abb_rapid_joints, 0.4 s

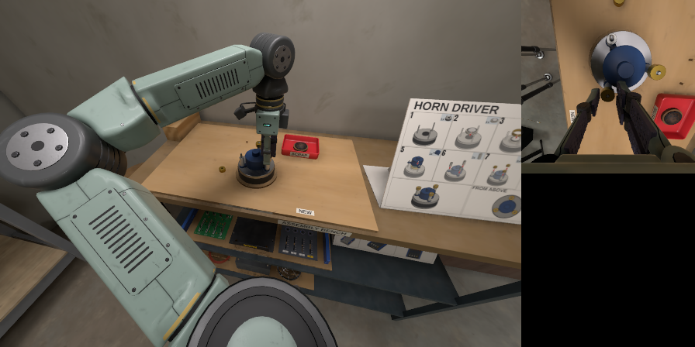R joints -60 114 69 109 60 100 -139, 638 -13 117, 0 0 -100, 99 -13 0, 27. Torso joints 555. Base. Camera 237 1 437, 71 1 -70, 2 -100 0
MoveAbsJ [-59.8,114.4,69.4,108.8,59.8,99.8,-138.7], vmax, fine, tool0;
g_MoveTo 27.3;
Set_torso [555.1];
Set_base [0.0,0.0,0.0];

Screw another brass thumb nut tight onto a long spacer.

MoveAbsJ [-60.5,116.2,70.4,108.8,58.6,98.2,-150.1], vmax, fine, tool0;
